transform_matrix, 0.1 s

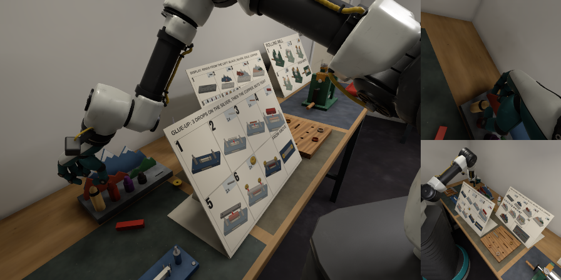R 555 -388 980, -3 -1 -100, 96 -29 -3, 16, tips 17 25 106, 17 69 108, 6 43 74, -10 40 65, -22 40 59. Base. Camera 331 73 1345, -13 -84 -52, -98 18 -4
matrix: 0.294 0.955 -0.031 0.555 0.956 -0.295 -0.006 -0.388 -0.014 -0.028 -1.000 0.980; gripper: 0.016; thumb: 0.017 0.025 0.106; index: 0.017 0.069 0.108; middle: 0.006 0.043 0.074; ring: -0.010 0.040 0.065; little: -0.022 0.040 0.059
base: 0.000 0.000 0.000

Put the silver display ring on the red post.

matrix: 0.294 0.955 -0.030 0.555 0.956 -0.295 -0.006 -0.388 -0.015 -0.027 -1.000 0.989; middle: 0.006 0.044 0.074; ring: -0.010 0.041 0.065; little: -0.021 0.040 0.059
